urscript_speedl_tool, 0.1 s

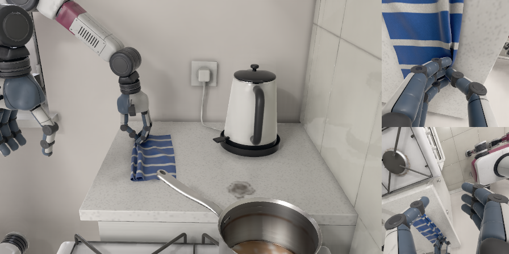R -320 333 641, 0 100 0, -96 0 29, 60, tips 0 -40 145, 23 38 147, 0 38 147, -23 38 147. L -156 486 998, 11 99 1, -99 11 -4, 0, tips 0 9 145, 23 2 146, 0 -7 148, -23 2 146. Camera 1416, 0 41 91, 100 0 0

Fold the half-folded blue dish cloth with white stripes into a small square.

speedl(in_tool([0.000, 0.000, 0.000, 0.00, 0.00, 0.00]), a=5) # right
rq_move(134) # right
set_thumb([0.000, 0.000, 0.000]) # right
set_index([0.000, 0.000, 0.000]) # right
set_middle([0.000, 0.000, 0.000]) # right
set_ring([0.000, 0.000, 0.000]) # right
speedl(in_tool([0.000, -0.001, -0.017, 0.00, 0.00, 0.00]), a=5) # left
rq_move(255) # left
set_thumb([0.000, 0.047, 0.015]) # left
set_index([0.000, -0.050, 0.007]) # left
set_middle([0.000, -0.042, 0.011]) # left
set_ring([0.000, -0.055, 0.007]) # left
